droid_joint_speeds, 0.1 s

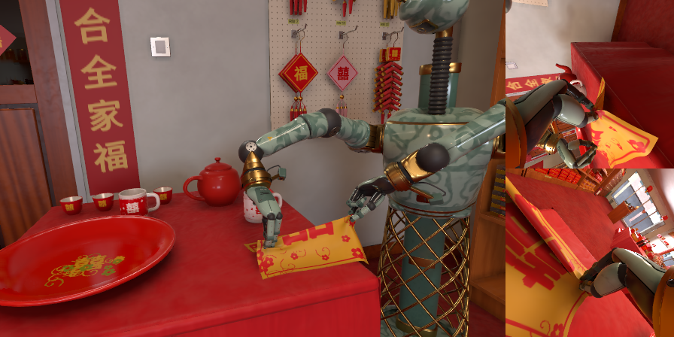R joints 111 9 -42 50 -99 71 78, 528 -282 38, 7 0 -100, 69 73 5, 0, tips 12 30 104, 18 38 104, 4 38 105. L joints 122 -1 52 93 20 -13 -139, 380 -150 62, 53 -42 -74, 63 78 1, 0, tips 10 -34 103, 14 -44 105, 6 -38 53. Torso joints 482. Camera 1044 -21 327, -85 -49 -22, -49 87 -3

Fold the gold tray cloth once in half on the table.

[0.35, -0.15, 0.02, 0.37, 0.23, -0.28, -0.17, 1.00, 0.000, 0.000, 0.000, 0.000, 0.000, 0.000, 0.000, 0.000, 0.000, 0.38, -0.07, -0.13, -0.36, -0.05, -0.51, 0.23, 1.00, 0.000, 0.000, 0.000, 0.000, 0.000, 0.000, 0.000, 0.000, 0.000, 0.000]
